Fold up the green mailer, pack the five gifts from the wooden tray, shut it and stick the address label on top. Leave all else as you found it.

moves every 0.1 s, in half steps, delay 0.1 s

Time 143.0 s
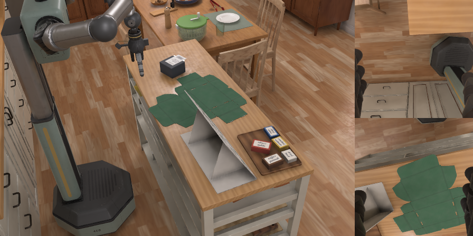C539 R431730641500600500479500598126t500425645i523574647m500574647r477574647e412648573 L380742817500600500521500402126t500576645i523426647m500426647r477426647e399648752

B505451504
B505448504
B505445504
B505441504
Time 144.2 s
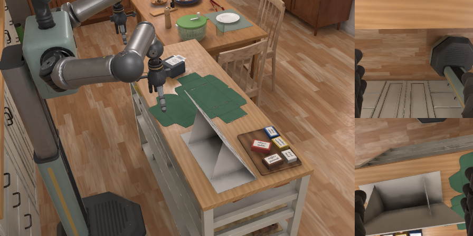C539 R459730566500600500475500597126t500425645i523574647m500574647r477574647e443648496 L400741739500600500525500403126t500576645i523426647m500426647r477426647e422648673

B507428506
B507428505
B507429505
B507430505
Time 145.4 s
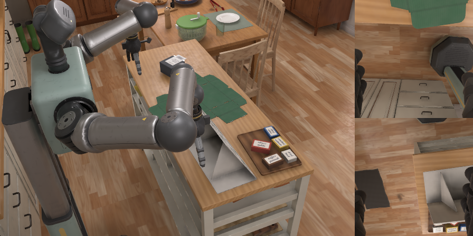C539 R491730491500600500471500596126t500425645i523574647m500574647r477574647e477648423 L424741661500600500529500404126t500576645i523426647m500426647r477426647e448648599

B505449504
B505451504
B504457503
B503460503
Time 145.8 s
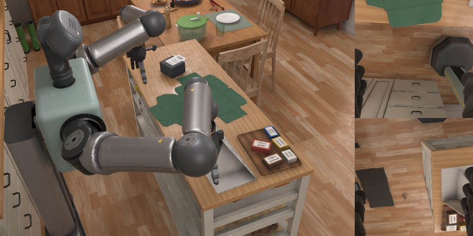C539 R500730471500600500469500595126t500425645i523574647m500574647r477574647e487648403 L431741641500600500531500405126t500576645i523426647m500426647r477426647e456648579

B503464503
B503468502
B503472502
B503477502
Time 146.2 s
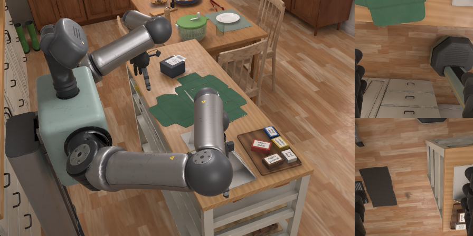C539 R506730457500600500469500595126t500425645i523574647m500574647r477574647e495648386 L436741626500600500531500405126t500576645i523426647m500426647r477426647e463648562

B502482501
B501486501
B501491501
B500496501
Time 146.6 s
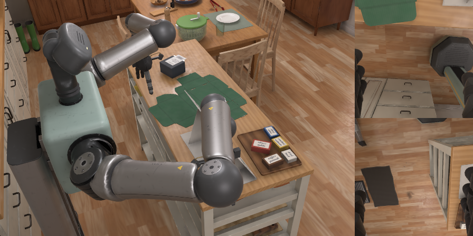C539 R509730452500600500468500595126t500425645i523574647m500574647r477574647e498648381 L439741620500600500532500405126t500576645i523426647m500426647r477426647e465648557

B500498502
B500495507
B500490514
B500485520
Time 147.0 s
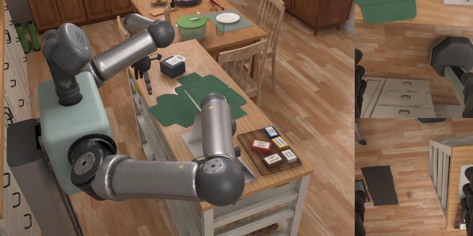C539 R509730453500600500467500594126t500425645i523574647m500574647r477574647e499648381 L436742620500600500533500406126t500576645i523426647m500426647r477426647e465648556

B501480527
B501476533
B502472539
B502469545
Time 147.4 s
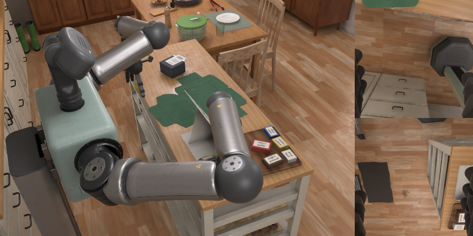C539 R514730454500600500459500591126t500425645i523574647m500574647r477574647e509648382 L426741615500600500541500409126t500576645i523426647m500426647r477426647e460648554

B502465550
B503461555
B503457560
B504454566
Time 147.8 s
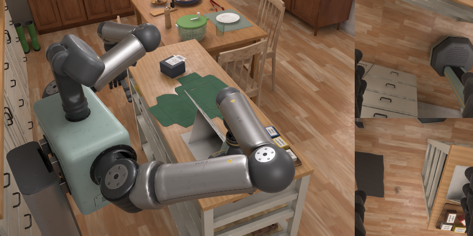C539 R522730461500600500443500582126t500425645i523574647m500574647r477574647e532648389 L406741603500600500557500418126t500576645i523426647m500426647r477426647e450648548

B504451570
B504449571
B504446575
B505445578
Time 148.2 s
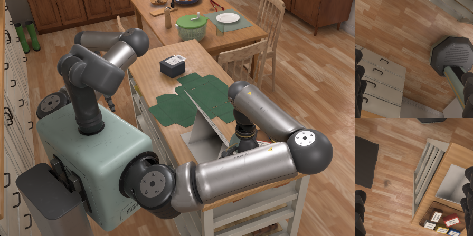C539 R529730468500600500428500569126t500425645i523574647m500574647r477574647e550648399 L389741585500600500572500431126t500576645i523426647m500426647r477426647e443648542

B505443580
B506442581
B506442583
B506442583
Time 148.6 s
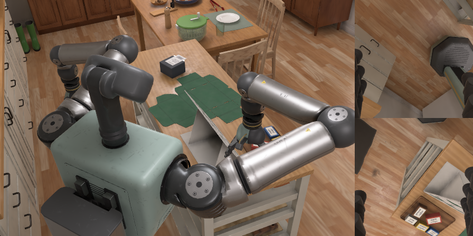C539 R537730482500600500412500547126t500425645i523574647m500574647r477574647e578648423 L369741555500600500588500453126t500576645i523426647m500426647r477426647e433648528

B505441583
B505441584
B505443581
B506443581
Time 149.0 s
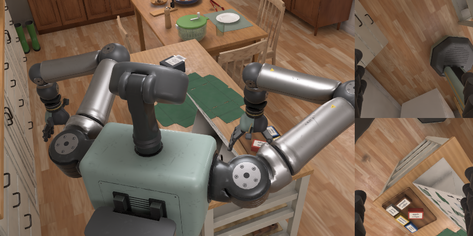C539 R540730494500600500403500526126t500425645i523574647m500574647r477574647e591648443 L360741528500600500597500474126t500576645i523426647m500426647r477426647e429648517

B505444579
B505445577
B504449572
B504451570
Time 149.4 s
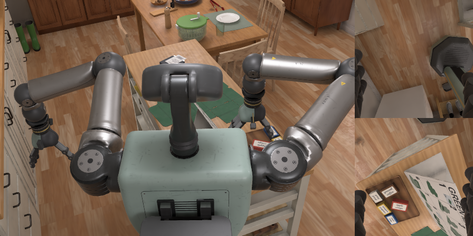C539 R540730509500600500400500499126t500425645i523574647m500574647r477574647e604648477 L358741494500600500600500501126t500576645i523426647m500426647r477426647e427648500

B504454565
B504456562
B503461556
B502464551
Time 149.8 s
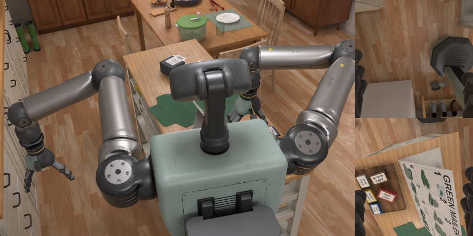C539 R538730518500600500402500482126t500425645i523574647m500574647r477574647e606648495 L361741473500600500598500518126t500576645i523426647m500426647r477426647e428648491

B502468545
B501471541
B501476534
B501480528
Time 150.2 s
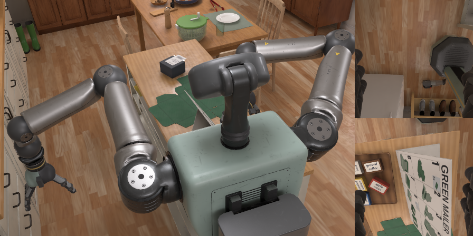C539 R535730526500600500405500468126t500425645i523574647m500574647r477574647e606648515 L366741455500600500595500532126t500576645i523426647m500426647r477426647e430648482

B501484522
B500489516
B500494508
B500497503
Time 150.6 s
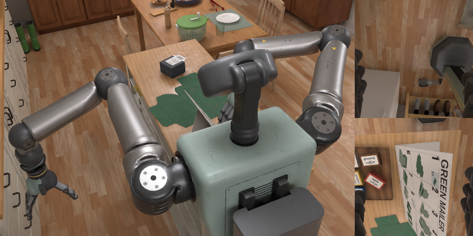C539 R534730528500600500407500464126t500425645i523574647m500574647r477574647e605648520 L369741450500600500593500536126t500576645i523426647m500426647r477426647e431648479

B500494500
B500487500
B500479500
B500471500
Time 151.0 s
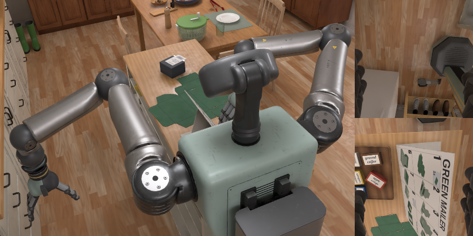C539 R536730529501600500407501463126t500425645i523574647m500574647r477574647e607648522 L371742450501600500593500537126t500576645i523426647m500426647r477426647e434648480

B500463500
B500457501
B500451501
B500446501
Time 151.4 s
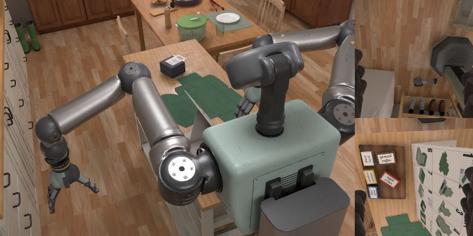C539 R553730536500600500407500463126t500425645i523574647m500574647r477574647e622648528 L388741457500600500593500537126t500576645i523426647m500426647r477426647e448648486

B500442501
B500438501
B500435501
B500433501
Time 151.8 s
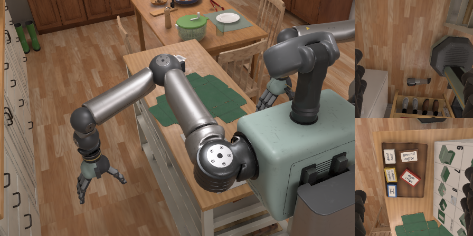C539 R576730545500600500407500463126t500425645i523574647m500574647r477574647e645648537 L412741465500600500593500537126t500576645i523426647m500426647r477426647e471648495

B500432501
B500433501
B500433501
B500435501
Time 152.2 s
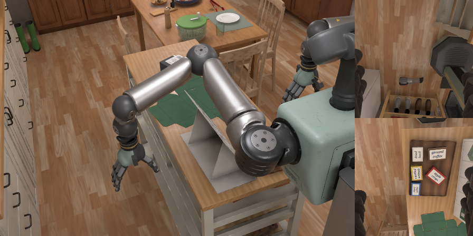C539 R608730558500600500407500463126t500425645i523574647m500574647r477574647e679648551 L443741478500600500593500537126t500576645i523426647m500426647r477426647e506648508

B500439501
B500442501
B500447501
B500452501
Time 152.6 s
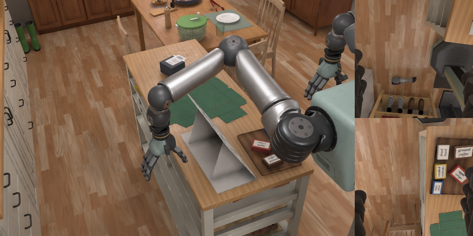C539 R629730567500600500407500462126t500425645i523574647m500574647r477574647e697648559 L465741486500600500593500538126t500576645i523426647m500426647r477426647e524648515

B501458501
B500466500
B500471500
B500479501
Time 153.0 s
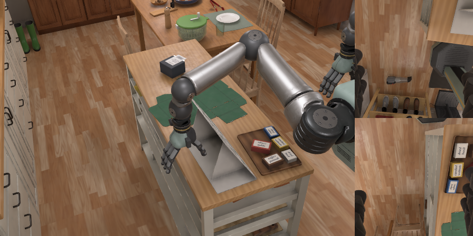C539 R645730574500600500407500462126t500425645i523574647m500574647r477574647e714648566 L481741492500600500593500538126t500576645i523426647m500426647r477426647e541648522

B500487500
B500495500
B500497503
B500494509
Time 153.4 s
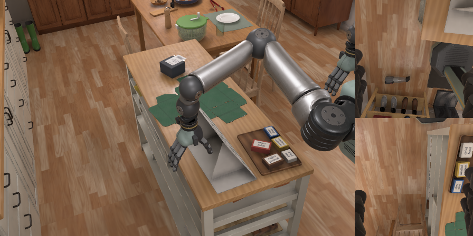C539 R649730575500600500407500462126t500425645i523574647m500574647r477574647e720648569 L486741494500600500593500538126t500576645i523426647m500426647r477426647e547648525

B500488517
B500483523
B500478529
B500474534
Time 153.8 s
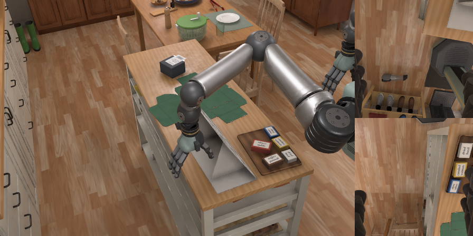C539 R646730577500600500410500457126t500425645i523574647m500574647r477574647e719648574 L488742487500600500590500543126t500576645i523426647m500426647r477426647e548648522

B500469541
B500465547
B500462552
B501458557
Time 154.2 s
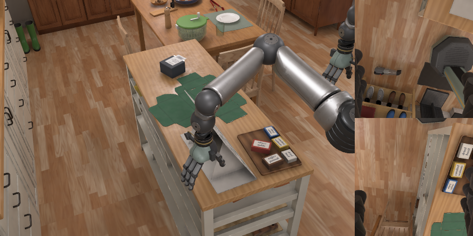C539 R644730583500600500416500445126t500425645i523574647m500574647r477574647e716648588 L498741472500600500584500555126t500576645i523426647m500426647r477426647e553648515

B501455562
B502451567
B502449570
B502446574
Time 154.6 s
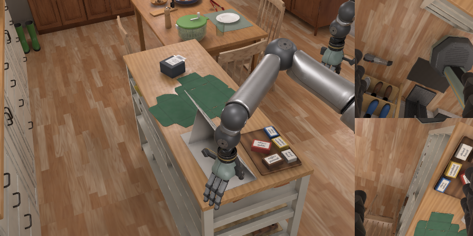C539 R637730590500600500428500430126t500425645i523574647m500574647r477574647e707648609 L516741453500600500572500570126t500576645i523426647m500426647r477426647e561648506

B502444576
B502442578
B502441580
B503439582
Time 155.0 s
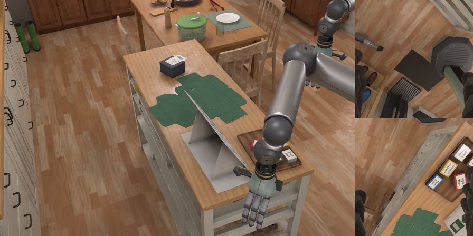C539 R627730597500600500447500415126t500425645i523574647m500574647r477574647e691648631 L542741435500600500553500585126t500576645i523426647m500426647r477426647e573648498

B503438583
B503439583
B503439583
B503440582
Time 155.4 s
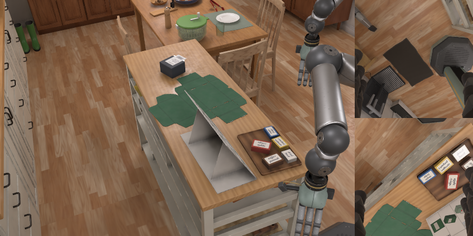C539 R614730602500600500473500404126t500425645i523574647m500574647r477574647e663648655 L578741423500600500527500596126t500576645i523426647m500426647r477426647e592648491

B502439583
B502441580
B502443578
B502446574
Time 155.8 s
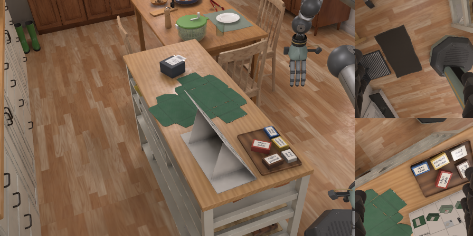C539 R603730603500600500495500400126t500425645i523574647m500574647r477574647e642648664 L607741420500600500505500600126t500576645i523426647m500426647r477426647e604648490

B502448570
B502450568
B501454563
B501457558
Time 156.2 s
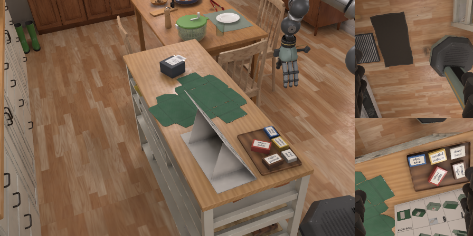C539 R592730602500600500516500401126t500425645i523574647m500574647r477574647e617648670 L635741424500600500484500599126t500576645i523426647m500426647r477426647e618648491

B501460554
B500464549
B500469542
B500473536
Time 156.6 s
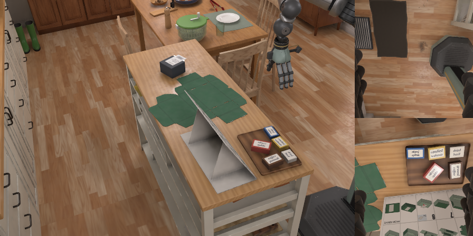C539 R585730600500600500532500405126t500425645i523574647m500574647r477574647e597648670 L656741431500600500468500595126t500576645i523426647m500426647r477426647e628648494

B500477531
B500482525
B500487518
B500492511
